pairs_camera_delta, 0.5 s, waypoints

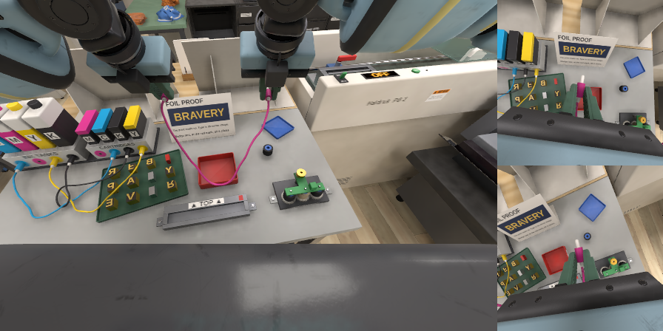R 43 -156 382, 0 23 97, 100 -1 1, 13. L -181 -155 378, 0 11 99, 100 -1 0, 13. Base. Head 0 54. Camera 493, 0 -58 -81

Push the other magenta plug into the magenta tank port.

R: position x=-1 y=+0 z=+0 grip=-13 | L: position x=+0 y=+0 z=+0 grip=-13 | base forward=-6 left=+52 turn_left=+1.2 | head pan=+0.0 tilt=-0.1
